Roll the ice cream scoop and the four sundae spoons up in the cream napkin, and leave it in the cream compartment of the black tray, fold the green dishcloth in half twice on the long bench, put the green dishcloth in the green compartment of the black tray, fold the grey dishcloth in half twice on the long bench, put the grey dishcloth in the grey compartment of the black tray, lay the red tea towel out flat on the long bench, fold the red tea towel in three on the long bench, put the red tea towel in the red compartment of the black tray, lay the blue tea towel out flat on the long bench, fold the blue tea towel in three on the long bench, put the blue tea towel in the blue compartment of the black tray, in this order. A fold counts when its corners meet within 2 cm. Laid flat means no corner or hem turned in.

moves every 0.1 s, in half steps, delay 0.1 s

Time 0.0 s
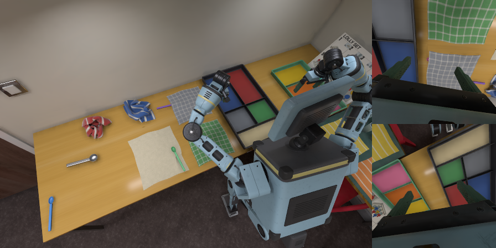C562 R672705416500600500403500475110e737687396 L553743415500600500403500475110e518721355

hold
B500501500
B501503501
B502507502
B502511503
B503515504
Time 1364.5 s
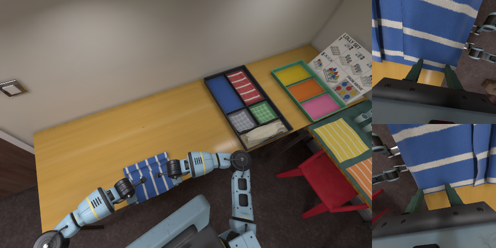C562 R495778309499600503459496591053e572717316 L441778286498600503541504409053e385713234

R507478471522500509500 L512478468522500511500
R513490466525500512504 L517490466525500512504
R514504469527500513500 L513504471527500513500
R509516478527500513503 L508516479527500513503
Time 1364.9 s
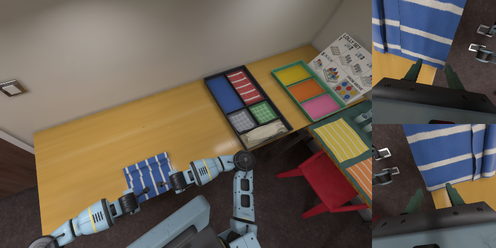C562 R496774303491597521460477589057e574714315 L444774280490597520540523411057e384708230

R504530489525500512500 L504530489526500510500
R503540499524500509500e493518502 L501540496524500509500e506518511
R500534511526500510500e492518503 L497534507525500512500e508518514
R495522518527500513500e493518502 L493524517527502513500e509518514
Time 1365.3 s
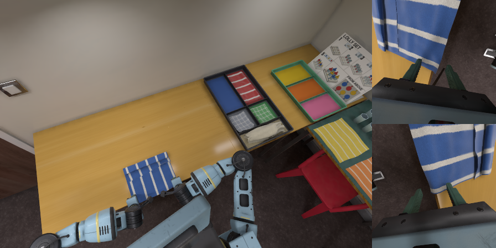C562 R497780301483590539463457582060e574717315 L444780278482590539537543418060e384711231

R493512519520500510500e495516502 L490514520520502510500e503514508
R488498521512500507497 L489498522513500505497
R496498511506500502500 L494496510
R499490502502500501495 L499486504502500501496
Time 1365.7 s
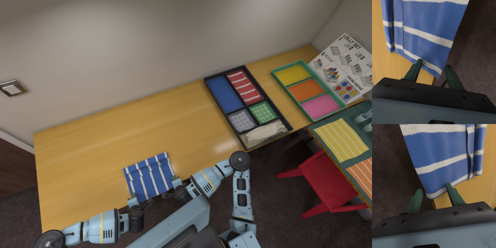C562 R496782305477583551466445576057e573719316 L443783282477583551534556424057e385713233

R502488494 L501486496
R502486494500500500496 L502486494500500500496
R501484496 L504486495
R501482496500500500495 L503484497500500500495
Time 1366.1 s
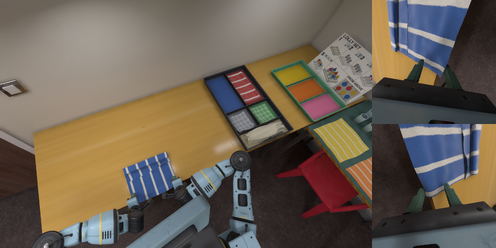C562 R496780304477583551466444576049e573718315 L443780281477583551534556424049e385712232

R501482498 L501482498
R503482499 L499480497
R500486500 L500484500
R498490499 L501490503
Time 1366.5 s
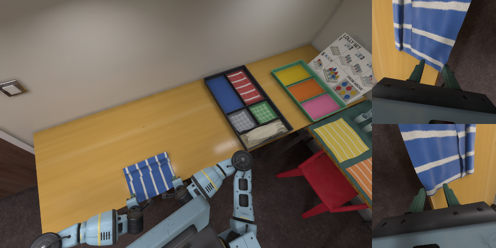C562 R497776304477583551466444576044e574716315 L443776281477583551533556424044e384709232

hold
R500498500500500500503 L500498500500500500503
hold
R499500502500500500494 L500500500500500500496
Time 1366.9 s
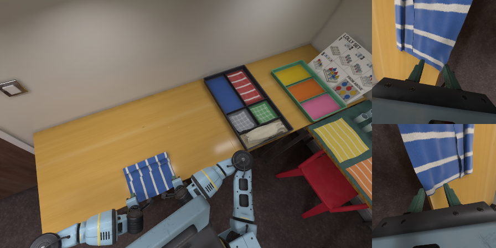C562 R496775304477583551466444576047e574715315 L443775281477583551533556424047e385709232

L500500500
R500500500
hold
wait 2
R501496498
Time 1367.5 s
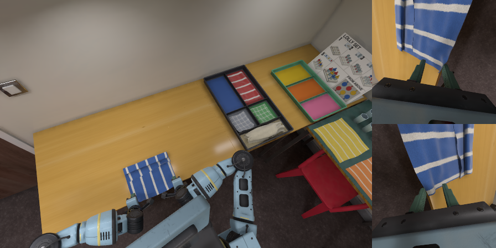C562 R496775304477583551466444576041e574715315 L443775281477583551533556424042e385709231

R501494496500500500495
R502492494
R502494494
hold
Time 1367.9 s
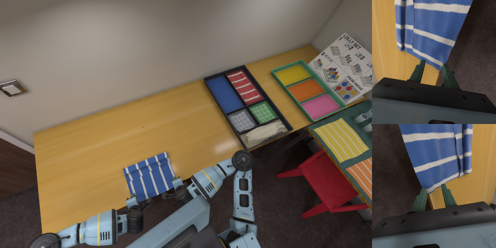C562 R497773303477583551466444576036e574715315 L443775281477583551533556424042e385709231

hold
hold
R503498493500500500507
R506500485502500501515
R506510485504500501500
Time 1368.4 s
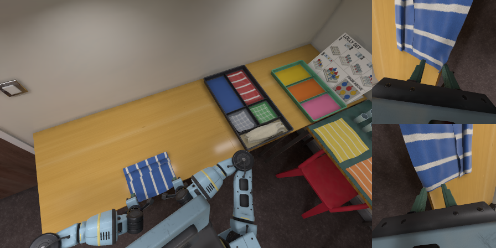C562 R497773302477583551466444576042e574714315 L443775281477583551533556424042e385709231

R504524489506500502505e486512503
R501532498509500504500e484518502 Le502496501
R498532506511500504500e489524502
R493524517513500505500
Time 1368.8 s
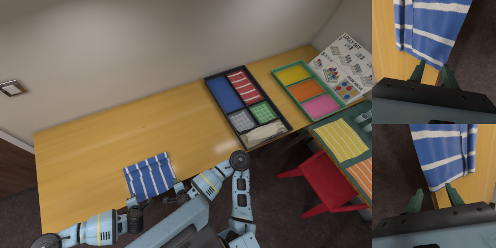C562 R498778300476580555467440573056e571717316 L443775281477583551534556424042e384709231

R491520524513500505500
R491508524
R493500517504500501496
R497494507
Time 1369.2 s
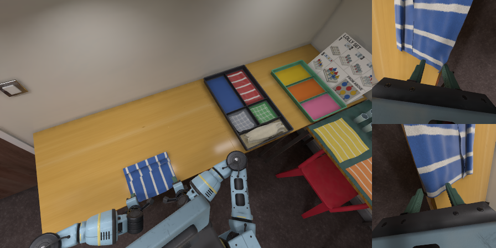C562 R496782305473575561469433568056e570721316 L443775281477583551533556424042e385708232

R498492499500500500493
R501486496
R501482496500500500495
R501482496
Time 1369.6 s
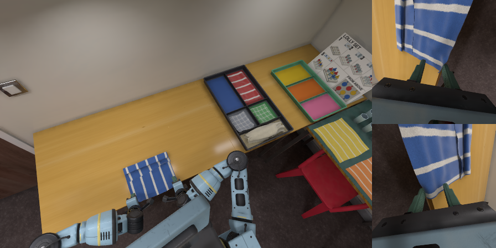C562 R496780305473574561469433568045e571719316 L443775281477583551533556424042e385708232

R501484496
R503486497
R503490499
R500494500
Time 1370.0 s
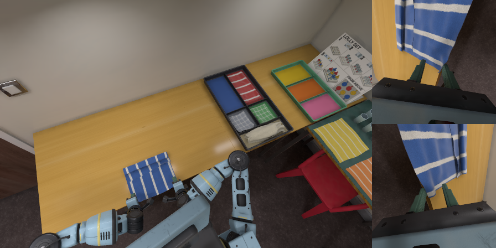C562 R496776304473574561469433568040e571717316 L443775281477583551533556424042e385708232

R498498499500500500503
hold
R500500500
R500500500500500500494
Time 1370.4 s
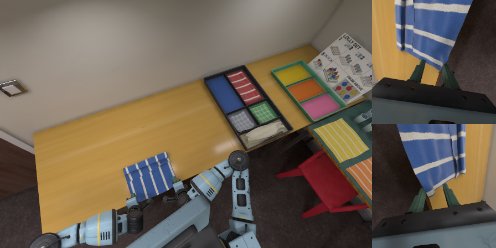C562 R496775304473574561469433568043e571717316 L443775281477583551533556424042e385708232

hold
R500500500
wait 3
R499498502
R497494501
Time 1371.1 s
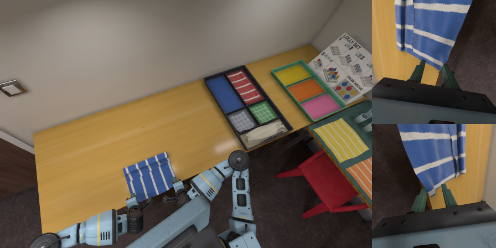C562 R496775304473574561469433568037e571717316 L443775281477583551533556424042e385708232

R497490501
R499488504
R498490506
R498492506499500502500e503488499
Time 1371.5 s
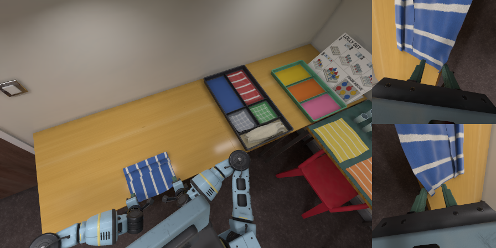C562 R496773305473574561469433567037e571716315 L443775281477583551533556424042e385708232

R498492506
R500492504
hold
R499500502
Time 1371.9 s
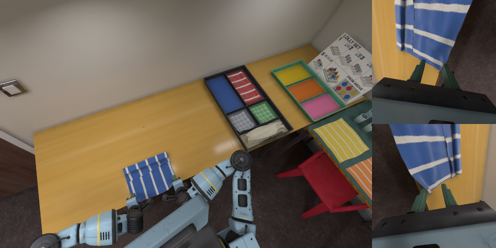C562 R495772306472574561470433568037e572714315 L443775281477583551534556424042e384709231

hold
hold
R500502500
R499504502500500500503
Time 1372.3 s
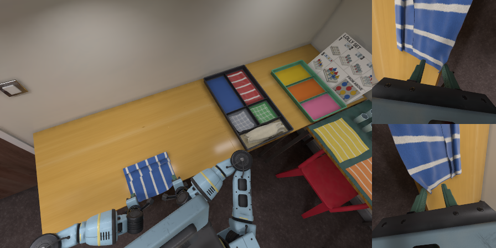C562 R495772306472574561470433568037e572714315 L443775281477583551533556424042e384709231

R497506503
R496506505500502500496
R498508506
R499508504
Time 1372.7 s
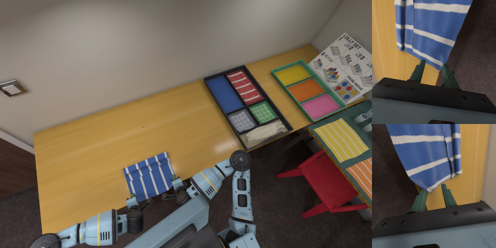C562 R495773307473574561470433568033e572715315 L443775281477583551533556424042e384709231

R499508502
R500506500
hold
hold
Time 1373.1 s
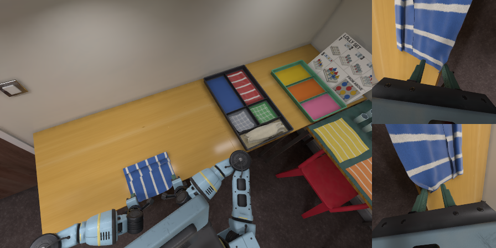C562 R495774307473574561470433568033e572716316 L443775281477583551533556424042e384709231

hold
R501502498500500500495 L501502498500500500494
R503504497501498498491 L501504496
R502508494 L501506496500500500492
R502508494500500500495 L501508496500500500492
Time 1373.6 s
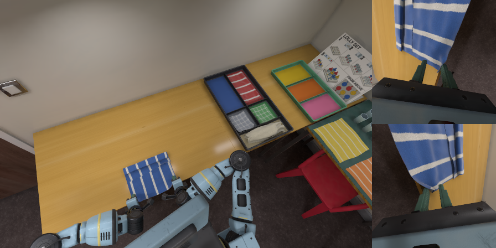C562 R495775307473574561469433568024e572716316 L444775280477583551533556424032e385709231

R503506493 L501506496500500500492
R503504493500500500496 L501504496500500500492
R502504494 L500504496500500500494
R501504496500500500495 L500506496500500500492
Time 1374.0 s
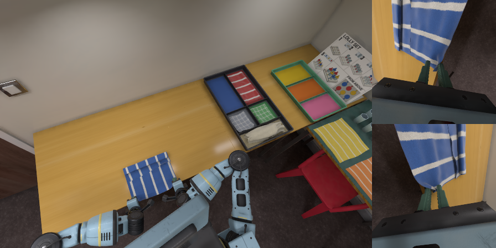C562 R495776305473574561469433568015e571717316 L444777280477583551533556424018e385710232

R501504496 L500506496
R501504496500500500497 L501504496500500500496
R501502496 L501504496
R501502496500500500497 L503504497500500500497
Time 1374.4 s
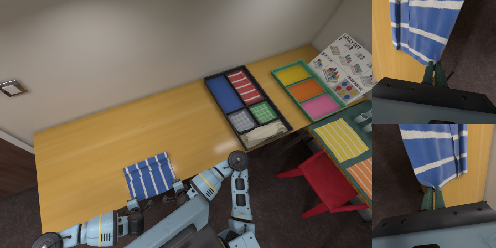C562 R496777305473574561469433568005e571718316 L444778279477583551533556424007e384711232

R500504496 L501504496
R500506496 L501502496500500500497
L501502498
R501500498500500500497
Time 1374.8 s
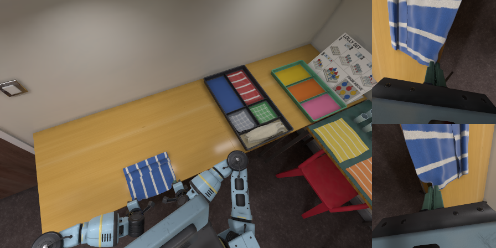C562 R496778304473574561469433568002e570718316 L444778278477583551534556424002e385711232

hold
R500500500
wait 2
R501490503494500498500 L496488505
R500476504489500496500 L495474509
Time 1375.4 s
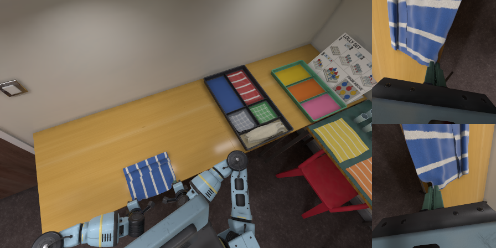C562 R496778304473574561469433568002e570718316 L444778278477583551533556424002e385711232

R497464507483500493500 L493460512
R496456509482500491500 L493450517
R495450513487500495500e516460491 L492446521e499464485
R495448518e516462491 L494448521e501464487
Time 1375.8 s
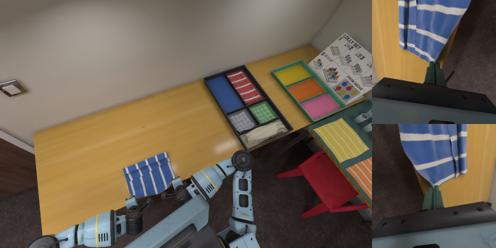C562 R496771305477582553466442574002e574713315 L443770281477583551533556424002e384707230

R494446521 L491448522
R494446521 L489448524
R491450522 L488452521
R491450522 L490450520
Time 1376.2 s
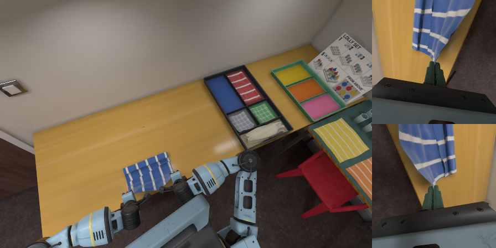C562 R494759309477583551466444576002e577706313 L441759286477583551534556424002e384700227

R489450522 L493448519
R489452522 L493448519
R489450524502500501500 L492450521502500501500e506474490
R489448524504500501500e499474491 L489450522504500501500
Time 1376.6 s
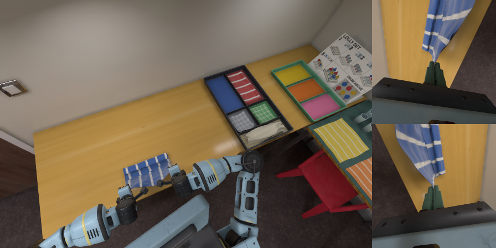C562 R492748314477583551466444576002e577701312 L439748290477583551534556424002e384696225

R489448524504500501500e497472490 L491448524506500502500
R488448525506500502500 L490448526506500502500
R488452525506500502500 L488452525506500502500
R487452527506500502500 L487452527506500502500
